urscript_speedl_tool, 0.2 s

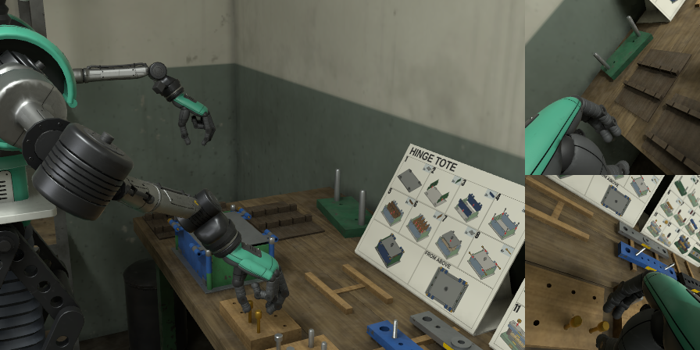R -10 585 1040, 0 100 0, 100 0 8, 27, tips 15 26 124, 23 67 126, 6 68 125, -10 40 66, -22 39 60. L -192 461 1765, 0 100 0, -100 0 0, 31, tips 15 -24 124, 23 -70 125, 6 -70 125, -10 -40 66, -21 -39 60. Base. Camera 664, 0 31 95, 100 0 0

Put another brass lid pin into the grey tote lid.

speedl(in_tool([-0.001, -0.001, 0.042, 0.00, 0.00, 0.00]), a=5) # right
rq_move(201) # right
set_thumb([-0.001, 0.018, 0.000]) # right
set_index([0.000, -0.027, 0.000]) # right
set_middle([0.001, -0.023, -0.003]) # right
set_ring([0.000, 0.000, 0.000]) # right
set_little([0.000, 0.000, 0.000]) # right
speedl(in_tool([0.000, 0.000, 0.000, 0.00, 0.00, 0.00]), a=5) # left
rq_move(174) # left
set_thumb([0.000, 0.000, 0.000]) # left
set_index([0.000, 0.000, 0.000]) # left
set_middle([0.000, 0.000, 0.000]) # left
set_ring([0.000, 0.000, 0.000]) # left
set_little([0.000, 0.000, 0.000]) # left
set_base([0.000, 0.000, 0.00])
